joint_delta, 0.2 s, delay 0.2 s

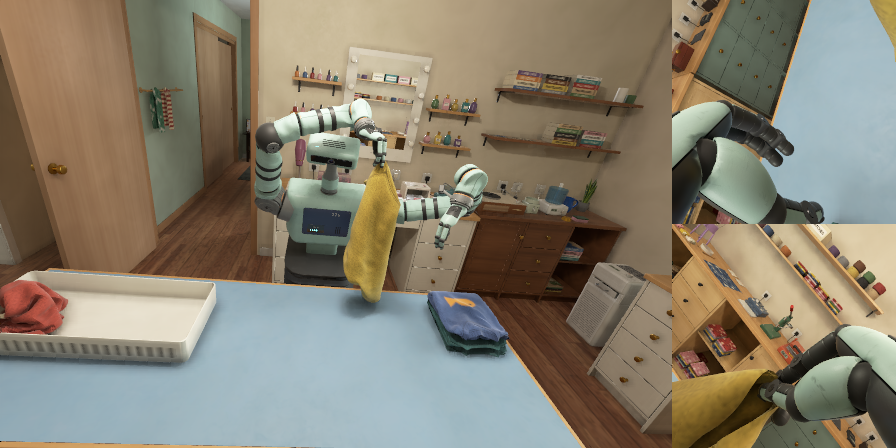R joints 158 35 -65 87 124 -113 112, 364 119 1327, 38 13 -92, 87 29 40, 0, tips 21 42 103, 18 48 107, 4 31 99. L joints 79 101 -28 105 151 -106 30, 444 335 1131, -7 5 -100, -77 63 9, 43, tips 13 -12 104, 18 -67 105, 3 -68 105. Torso joints 161. Base. Camera 1236 -79 1514, -91 10 -41, 6 99 11

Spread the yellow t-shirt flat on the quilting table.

R488487464542535425641500t498532477i497468482m500499499 L501499500500500499501501t500500500i500500500 B500500500
